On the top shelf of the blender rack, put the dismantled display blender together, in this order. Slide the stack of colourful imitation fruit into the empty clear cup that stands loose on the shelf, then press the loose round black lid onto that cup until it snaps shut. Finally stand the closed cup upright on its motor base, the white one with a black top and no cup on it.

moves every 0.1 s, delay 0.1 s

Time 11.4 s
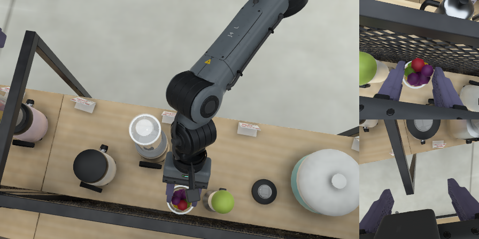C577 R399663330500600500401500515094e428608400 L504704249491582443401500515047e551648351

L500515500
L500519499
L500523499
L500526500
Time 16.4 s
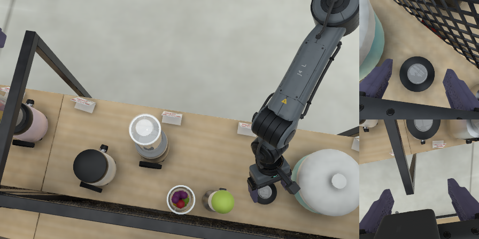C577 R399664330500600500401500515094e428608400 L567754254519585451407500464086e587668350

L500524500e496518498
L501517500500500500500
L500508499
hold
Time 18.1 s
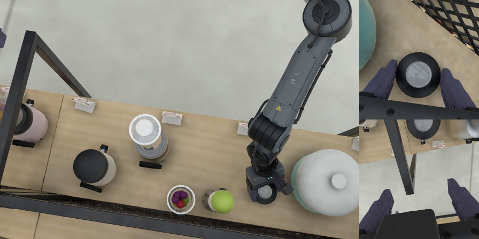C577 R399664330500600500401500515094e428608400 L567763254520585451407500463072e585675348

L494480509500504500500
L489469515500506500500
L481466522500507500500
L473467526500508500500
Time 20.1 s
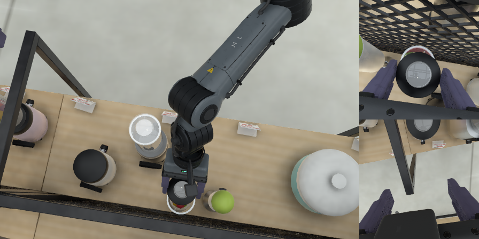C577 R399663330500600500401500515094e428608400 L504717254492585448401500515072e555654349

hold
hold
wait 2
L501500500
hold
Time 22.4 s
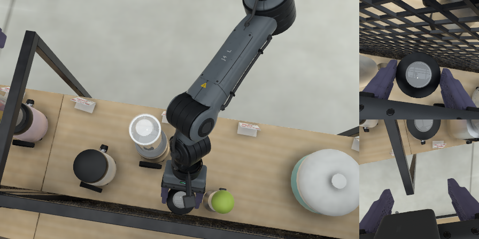C577 R399664330500600500401500515094e428608400 L504725248492584447401500515072e549660348

L500496500
L500495500
hold
hold
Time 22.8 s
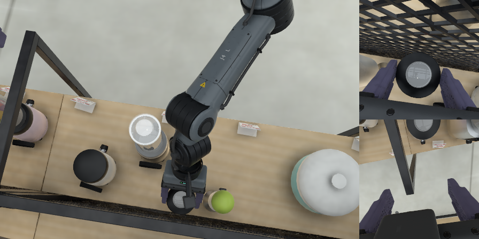C577 R399663330500600500401500515094e428608400 L504724248492585448401500515072e548660348

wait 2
L500502499
L500505500
hold
L500501500
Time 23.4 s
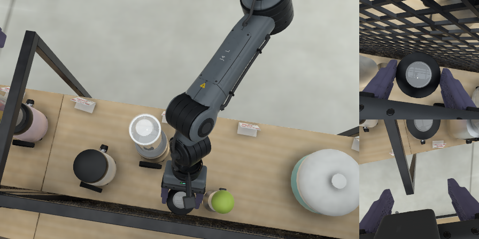C577 R399663330500600500401500515094e428608400 L504725248492585447401500515072e548661348

hold
hold
L500501500500500500514
L500501500500500500512
hold
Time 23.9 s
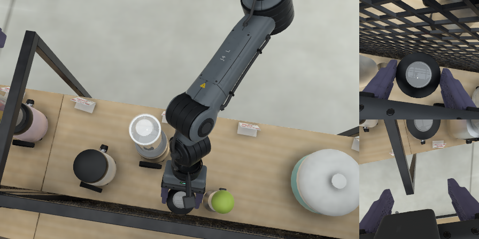C577 R399663330500600500401500515094e428608400 L504725248492585447401500515072e548661348

hold
hold
hold
L500502500499500500500
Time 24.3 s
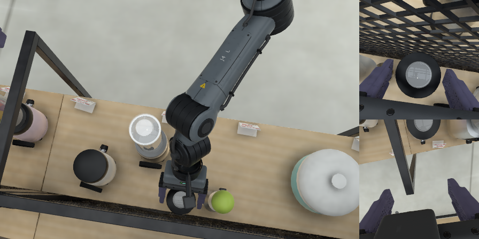C577 R399664330500600500401500515094e428608400 L504725248492585447401500515084e548661348

L500509499494500501500
L500517498487500502500
L500523497482500503500e538508496
L499525498479500504500e533512497
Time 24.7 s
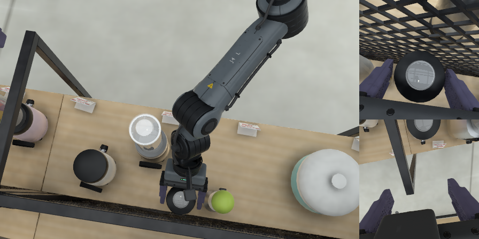C577 R399663330500600500401500515094e428608400 L504730247491577436401501515084e556662347

L499522499481500504500e523513498
L500517499486500503500e514511500
L500508499e507507500
L500502500498501500500
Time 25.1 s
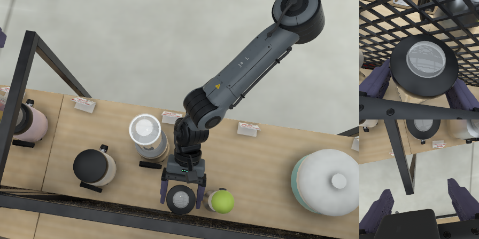C577 R399663330500600500401500515094e428608400 L503739247488559420401500515084e566667346

L500500499499501500500
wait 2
L500500500500500500460
L500500500500500500460
L500500500500500500460
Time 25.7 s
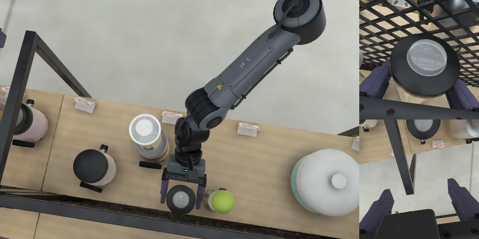C577 R399664330500600500401500515094e428608400 L503739247487558419401500516084e567668346

hold
L500500500500500500460
L500500500500500500490
L501499502500500500490
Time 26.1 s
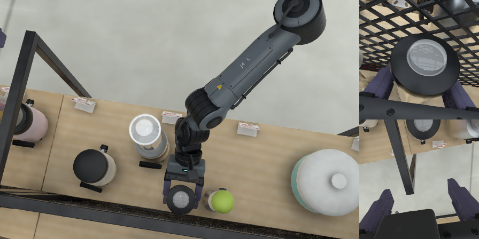C577 R399663330500600500401500515094e428608400 L503739247487558419401500516071e567668346

L505491512500500500490
L510482524
L515478535
L517480542
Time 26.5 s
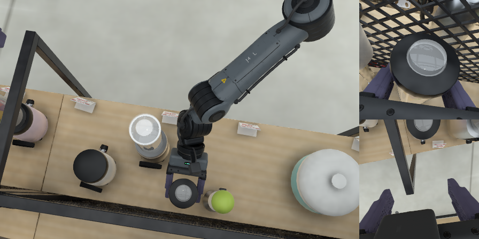C577 R399663330500600500401500515094e428608400 L506735252488558419401500516071e573664347

L517481545e532481511
L515481546e527481512
L511479547e522482512
L505477548500501500500e517483511
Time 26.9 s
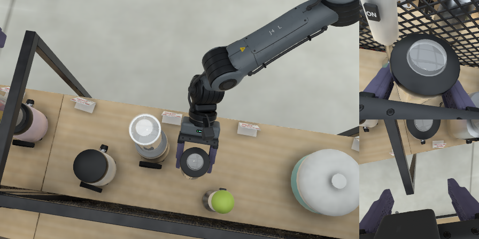C577 R399664330500600500401500515094e428608400 L513727272487557419401500516071e587656352

L497474546500502500500e509482509
L490474544500503500500e500480507
L481473541500504500500e489478505
L473472537500504500500e478476503
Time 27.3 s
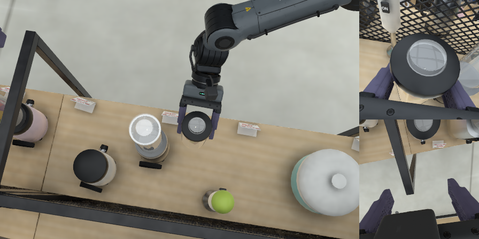C577 R399663330500600500401500515094e428608400 L512717293485558420402500519071e592648356

L465472531500504500500
L460474526500504500500e462476502
L455477520500504500500e456470507
L451479514500504500500e455474508
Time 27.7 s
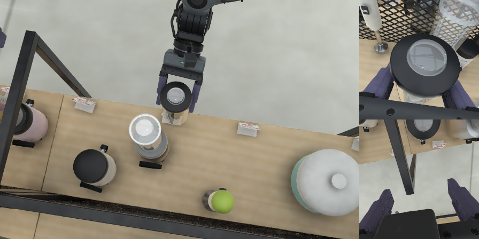C577 R399663330500600500401500515094e428608400 L497705307479558421403500525071e580638357

L450481505500504500500e458486505
L449484498500504500500e461496502
L450487488499504500500e465502500
L453491480499504500500e468508497
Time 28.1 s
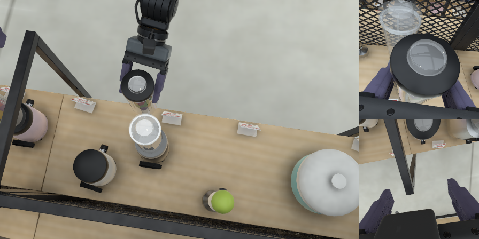C577 R399664330500600500401500515094e428608400 L475697309475558422405500530071e561630359

L458496470500503501500e472516493
L463500463500502501500
L468503458
L473504456
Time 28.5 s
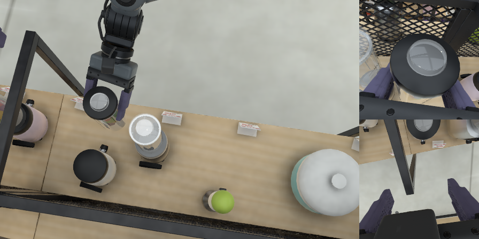C577 R399664330500600500401500515094e429608400 L456695297472558424406500534071e547636357

L477507454
L480509454
L484512460
L489512470
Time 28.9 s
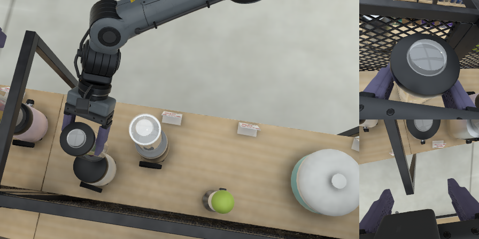C577 R399664330500600500401500515094e429608400 L445698277472558424406500535071e533646356

L495508483
hold
hold
hold
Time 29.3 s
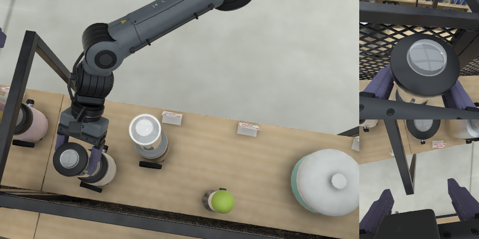C577 R399664330500600500401500515094e428608400 L442702269471558424406500535071e527652357

L500504499499500500500
L499508499
L499510500
L500507500
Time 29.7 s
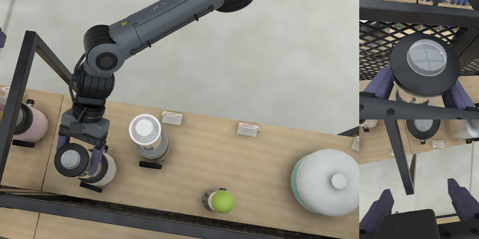C577 R399664330500600500401500515094e428608400 L442704268471557423406500535071e527653356

L500504500
hold
hold
L500500500
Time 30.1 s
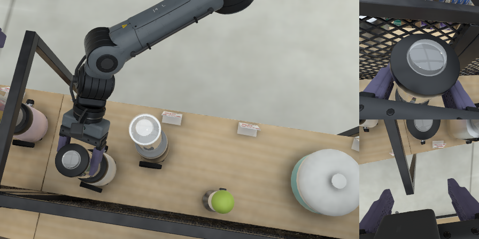C577 R399663330500600500401500515094e428608400 L442705268471557423406500535071e527653356

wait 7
L500500500500500500523
hold
hold
hold
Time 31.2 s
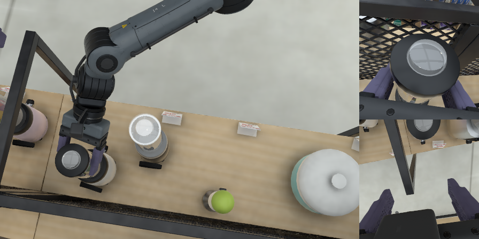C577 R399663330500600500401500515094e428608400 L442705268471557423406500535078e527654356

hold
hold
L501499503
L505495512
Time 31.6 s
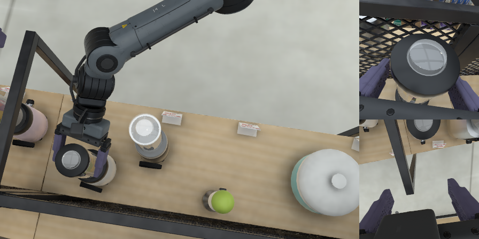C577 R399663330500600500401500515094e428608400 L442705268471557423406500535094e527654356

L510490523
L514486531
L515482537
L515480539
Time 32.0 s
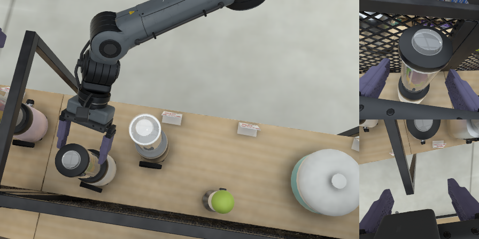C577 R399663330500600500401500515094e428608400 L446701278471557423406500535094e535647355

L515480538
L513483533e514480506
L510487526
L505493514
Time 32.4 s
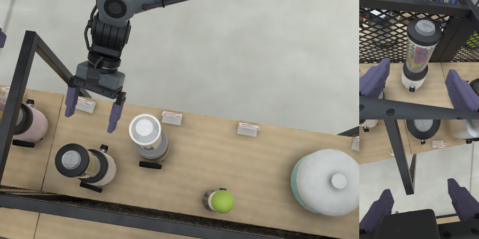C577 R399663330500600500401500515094e428608400 L452693294471557423406500535094e543638357

hold
hold
hold
hold
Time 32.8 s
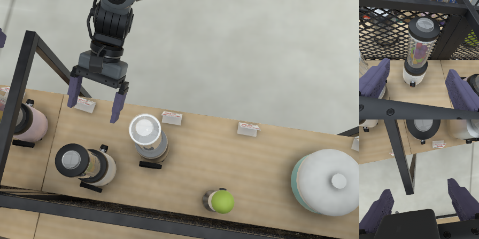C577 R399664330500600500401500515094e428608400 L453691298471557423406500535094e545636357

hold
hold
L499500500
hold
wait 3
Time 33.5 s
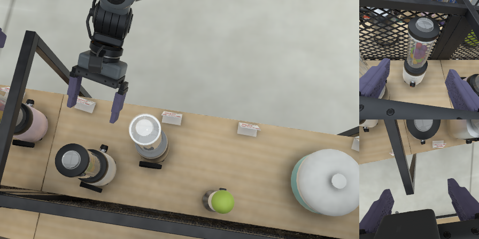C577 R399664330500600500401500515094e429608400 L453691298471557423406500535094e544636358

hold
hold
hold
hold
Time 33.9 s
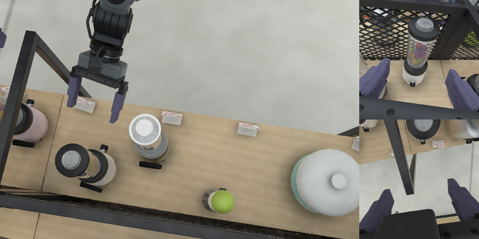C577 R399663330500600500401500515094e429608400 L453691298471557423406500535094e544636358

hold
hold
hold
hold
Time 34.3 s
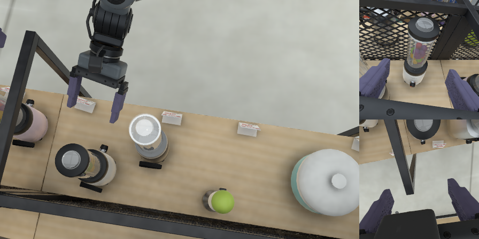C577 R399663330500600500401500515094e429608400 L453691298471557423406500535094e544636358

done
